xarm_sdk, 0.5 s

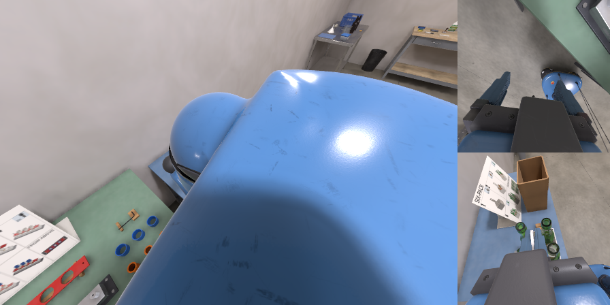R 246 -540 345, -38 -71 -59, -88 47 1, 8. L 521 480 253, 0 0 -100, 0 -100 0, 94. Base. Head -80 51. Camera 44 -75 991, 11 -62 -78, -98 -17 0
right.set_servo_cartesian([245.6, -539.9, 344.6, 179.3, -53.7, -117.2])
right.set_gripper_position(68)
left.set_servo_cartesian([520.9, 480.2, 253.3, -180.0, 0.0, 0.0])
left.set_gripper_position(850)
base.move(0.0, 0.0, 0.0)
head.move(-80.0, 51.3)

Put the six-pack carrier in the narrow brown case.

right.set_servo_cartesian([197.0, -628.3, 420.5, 179.6, -54.1, -117.6])
right.set_gripper_position(0)
left.set_servo_cartesian([520.6, 480.6, 253.0, -180.0, 0.0, 0.0])
base.move(0.1, 0.1, 0.0)
